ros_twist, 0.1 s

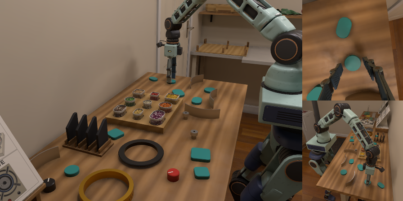R 545 -297 32, 0 0 -100, 1 -100 0, 64. Base. Camera 149 1008 496, 33 -85 -41, -93 -37 0

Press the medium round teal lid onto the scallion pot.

twist: {linear: {x: -0.002, y: 0.002, z: -0.017}, angular: {x: 0.00, y: 0.00, z: 0.00}}
gripper: {position: 0.064}
cmd_vel: {linear: {x: 0.000, y: 0.000}, angular: {z: 0.00}}
